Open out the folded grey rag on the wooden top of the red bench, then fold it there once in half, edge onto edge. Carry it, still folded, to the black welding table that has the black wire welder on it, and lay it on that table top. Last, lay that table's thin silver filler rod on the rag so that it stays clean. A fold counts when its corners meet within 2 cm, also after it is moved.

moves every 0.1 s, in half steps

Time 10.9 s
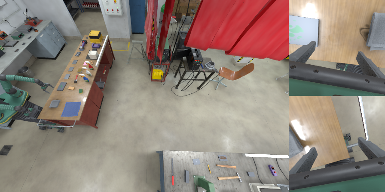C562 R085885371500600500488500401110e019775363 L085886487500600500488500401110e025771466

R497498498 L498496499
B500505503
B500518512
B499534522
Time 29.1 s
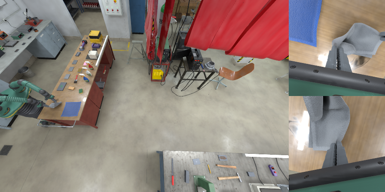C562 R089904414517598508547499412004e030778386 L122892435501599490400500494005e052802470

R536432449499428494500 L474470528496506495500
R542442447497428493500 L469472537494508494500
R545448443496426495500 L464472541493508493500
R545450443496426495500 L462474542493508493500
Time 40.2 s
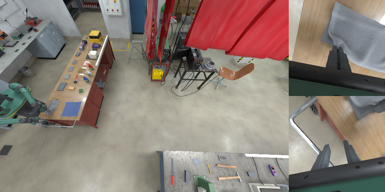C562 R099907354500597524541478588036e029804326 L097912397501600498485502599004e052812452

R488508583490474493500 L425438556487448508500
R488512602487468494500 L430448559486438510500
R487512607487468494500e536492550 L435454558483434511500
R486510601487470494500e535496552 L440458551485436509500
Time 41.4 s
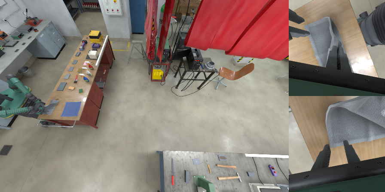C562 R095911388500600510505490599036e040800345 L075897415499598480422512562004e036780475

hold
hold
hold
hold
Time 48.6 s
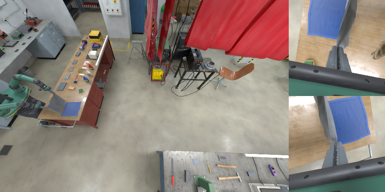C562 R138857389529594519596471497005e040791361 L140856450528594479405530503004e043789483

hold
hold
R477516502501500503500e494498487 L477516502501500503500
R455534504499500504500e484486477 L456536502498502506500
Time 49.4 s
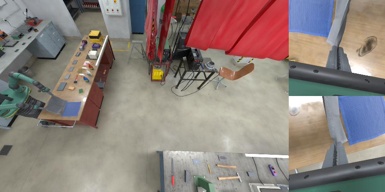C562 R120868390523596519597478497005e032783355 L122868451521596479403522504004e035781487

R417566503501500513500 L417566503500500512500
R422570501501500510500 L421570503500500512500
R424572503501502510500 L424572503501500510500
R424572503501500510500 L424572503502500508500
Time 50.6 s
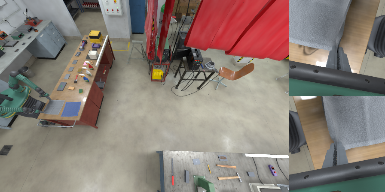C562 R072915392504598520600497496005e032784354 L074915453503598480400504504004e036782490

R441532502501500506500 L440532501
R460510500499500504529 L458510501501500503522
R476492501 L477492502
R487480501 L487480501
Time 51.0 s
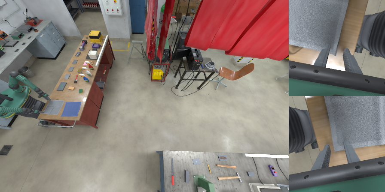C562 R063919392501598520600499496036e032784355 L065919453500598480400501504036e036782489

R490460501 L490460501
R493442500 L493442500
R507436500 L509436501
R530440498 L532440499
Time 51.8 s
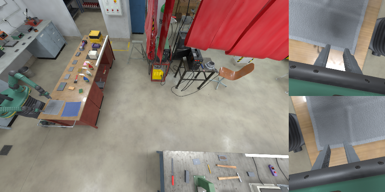C562 R084903392501598520600500497036e029782351 L086903452499598480400500504036e033780492

R613502496500500493500 L612504497500500493500
R610510496500500488500 L609510498499500490500
R610516496500500488500 L610514496500500488500
R606518496499500487500 L606518496500498488500
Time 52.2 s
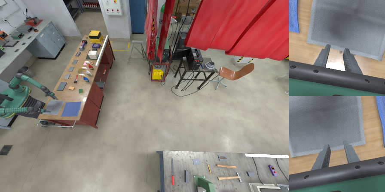C562 R108906391506598520600494497036e040795352 L109905451505598480400506504036e045793490

R586516497 L586516497499498490500
R560508499498502492500 L560510499500500493500
R530502498 L531502501
R507498500 L507498500501500496500
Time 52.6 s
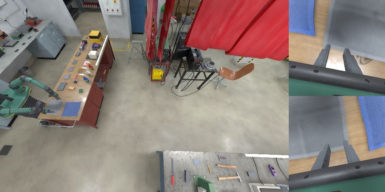C562 R119908390510598520600491496036e046803355 L121908451507598480400508504036e051802488

hold
hold
hold
R509512497501500503500 L514512497501500503500
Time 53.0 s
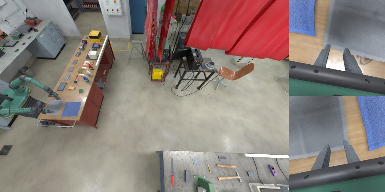C562 R119908390511598519599490496036e046803355 L121908451509598480401510504036e050801488

R522526493500502507500 L529526493500502507500
R533542490502502511500 L543542490501504510500
R537548491502504511500 L547548490500502512500
R526542493501504510500 L534542492500502507500
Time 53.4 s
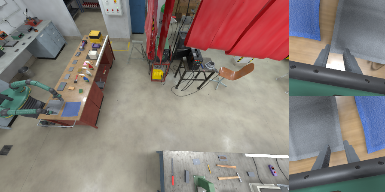C562 R125916388504598520600497495036e052817358 L129916449501598480400502506036e057818482

R512530496 L518530495501502503500
R501520498 L504520498
R498516499 L497518501
R497510501500500500500 L497510501
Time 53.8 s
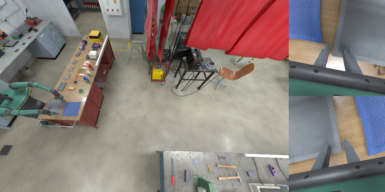C562 R127922388502598520600500494036e055824360 L131922448499598480400501507036e059828479

hold
hold
R497500501500500500464 L497498501500500500464
hold
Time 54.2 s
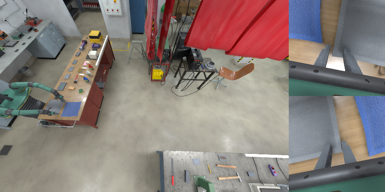C562 R127923388501598520600500494019e055825361 L131922448499598480400501507028e059828478

hold
hold
hold
hold
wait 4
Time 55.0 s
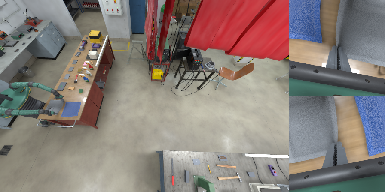C562 R127922388501598520600500494004e055825361 L131922448499598480400501507004e059829478

R487478501498500492500 L487478501500500493500
R472456503498500484500 L473456501500500486500
R450432503498500477500e454384458 L450432503497500479500
R435420505499500476500 L433420504497500476500
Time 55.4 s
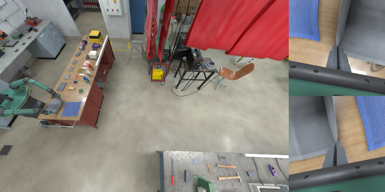C562 R121913388514597519599487493004e049809355 L125913449511597479401513506004e055810485

R420422505498500477500 L418422504497500479500
R409434507499500483500 L408434504499500483500
R402450507500498486500 L403450505500500486500
R397466507499498487500 L397466507500502488500
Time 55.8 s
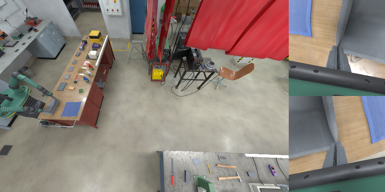C562 R102901389527595518596473494004e033785354 L107901450525595479404526505004e039785489

R396494505499500490500 L396494505498502492500
R397524507 L396522505499500494500
R404546508 L403546505
R414556508 L411556504
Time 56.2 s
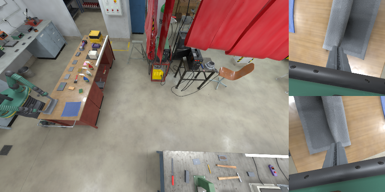C562 R082907391531593518595470493004e025775361 L086906451528593478405530505004e030776487

R430550504 L428550503
R448534502 L447534504
R470516502498500499500 L470516502
R487504501 L487504501
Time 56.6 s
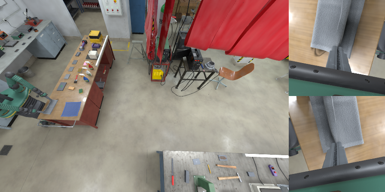C562 R073913391531594518595470494004e027775371 L077913452528594478405530506004e031777482

hold
hold
hold
hold
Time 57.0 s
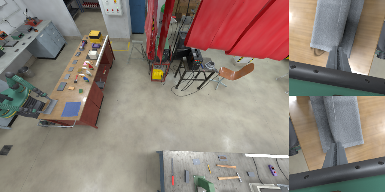C562 R073913391530594518595470494004e027775372 L077913452528594478405529506004e031777482

R493506500501500506500 L497506501499502504500
R490514501501500510500 L494514501501502510500
R490520501501500513500 L493520503501502513500
R489520502502500516510 L492520504500500514510
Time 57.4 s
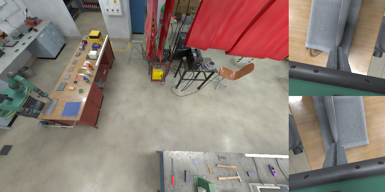C562 R071917392523596518597478493004e030778368 L076917452520596479403522507005e034779484

R489516502502500516504 L493518503500500514505
R489510502501500513524 L493512503501502513518
R492500502 L494500501
R496488499501500503535 L497488501501500503532
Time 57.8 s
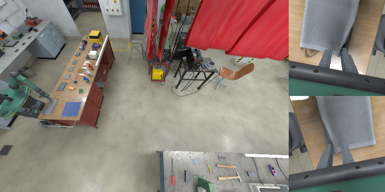C562 R070919392516597519599485493028e032781362 L075919453513597479401515508031e037783488

R497478501501500506500 L497476501501500506500
R497472501501500510508 L497470501502500511506
R500472500501500513500 L500472500501500513500
R500476500501500513500 L500478500500500512500
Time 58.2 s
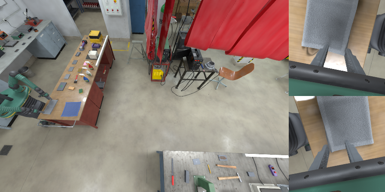C562 R070914392509598519599492493044e029780356 L075914453506598480401508507044e035781490

R500486500502500508500 L500486500499500509500
R497494501 L497494501
hold
hold
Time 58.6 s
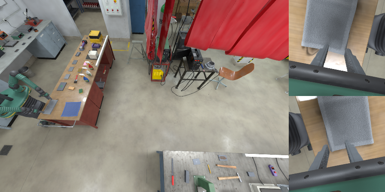C562 R070913392507598520600495493044e029781353 L075913453503598480400505508044e035782492

hold
R495514511499500497500 L491512489501500496500
R492528519 L485528478
R493532517498500496500 L487534480501500496500
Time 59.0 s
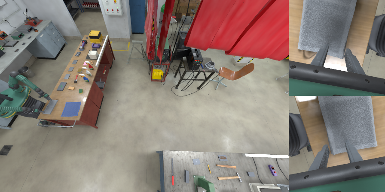C562 R069917394508598520600494493044e031782356 L073917450505598480401507508044e037783489

R497528512 L492530487501498496500
R496526507499500497500 L493524496
R496522502 L496520499
R498512499 L496512499
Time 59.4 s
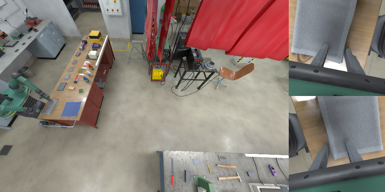C562 R068922396509598519599492493044e035785361 L073922449507598480401508507044e040785485

hold
hold
R498500499500502500490 L499498502500502500490
R500500500500502500490 L500500500500502500490
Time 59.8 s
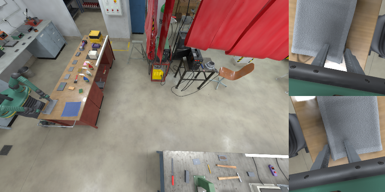C562 R069922395509598519599492492034e036785362 L073922449507598480401509508036e040786485

R500500500500500500490 L500500500500500500490
R497500501500500500490 L498498499500498500490
R497500501500500500490 L498498499499500502490
R498500499500500500490 L498500499499500502490
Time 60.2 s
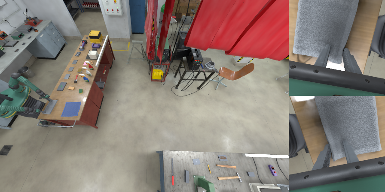C562 R069922396510598519599491492026e036785362 L073922449507598480401508507035e040786485

hold
R497500501500500500490
R497500501502500501490 L497500501502500501490
R496500499501498503490 L497500501502500501490
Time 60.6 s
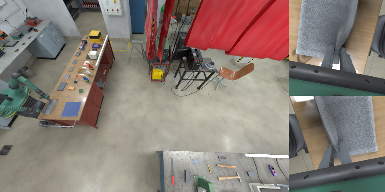C562 R069922396510598519599491492012e036785362 L073922449507598480401508507015e040786485

R496500499499498502492 L497500501500500500492
R497500501499500502494 L497500501500500500492
R497502501500502500495 L497500501500500500495
hold
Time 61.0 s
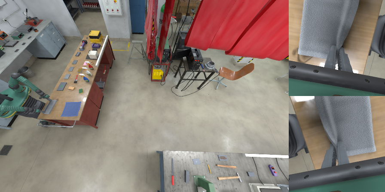C562 R069922396510598519599491492007e036785362 L073922449507598480401509507008e040786485

hold
hold
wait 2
R504482498 L506480499
R513458499 L514456500
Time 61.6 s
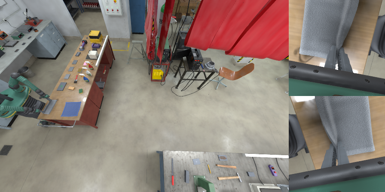C562 R070920395510598519599491492007e035784361 L074920449507598480401509507008e039785485

R524426499500498500500 L523426498
R527402499 L524402499499500497500
R523386498501498496500 L520386499499498494500
R519380500500496493500 L514380500499498494500
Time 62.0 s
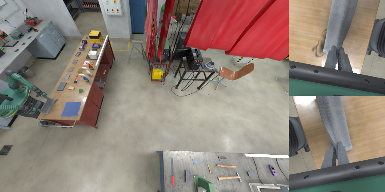C562 R075900395512597519599489494007e024776355 L079899449510597480401511506008e029776489

R517378499501496491500 L512376500500498493500
R517378499501496491500 L512378500498496492500
R516384498500496493500 L511386498498496492500
R513396499500496493500 L508396498499498494500
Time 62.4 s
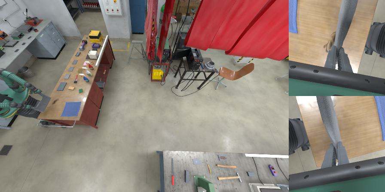C562 R079875395517597519599483496007e008767356 L081875448516597480402517504008e012766488

R511420502 L508420498499500494500
R506446502499498497500 L506446499
R504472501 L503472499
L500490500500498500500
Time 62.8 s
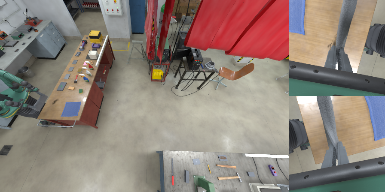C562 R080866395519596519598481497007e002764359 L082866448517596480402518504008e005763485

R500496500 L500496500
hold
hold
hold
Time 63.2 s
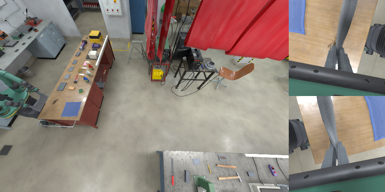C562 R081866395519596519598481497007e002764359 L082866448517596480402518503008e005763485

hold
R497498501
hold
L497498501
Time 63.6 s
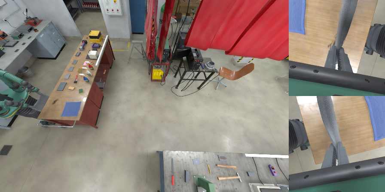C562 R080866395519596519598481497007e002764359 L082866448517596480402518503008e005763485

hold
hold
hold
hold
